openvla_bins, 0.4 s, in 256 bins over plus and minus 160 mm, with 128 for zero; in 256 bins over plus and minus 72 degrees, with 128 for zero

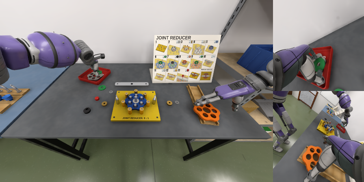R 367 74 420, 2 71 70, -99 -6 9, 96, tips 25 -25 118, 27 143 98, 4 133 118, -10 35 63. L -267 -123 634, -1 71 71, 30 68 -67, 27, tips 17 -19 106, 17 -77 107, 6 -45 63, -10 -43 56. Base. Head 0 45. Camera 419, 0 -71 -71

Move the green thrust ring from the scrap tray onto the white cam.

128 128 128 128 128 128 255 128 128 128 128 128 128 128 128 128 128 128 128 184 155 83 128 144 144 31 128 128 128 128 128 128 128 128 128 128 128 128 128 128 128 128 128
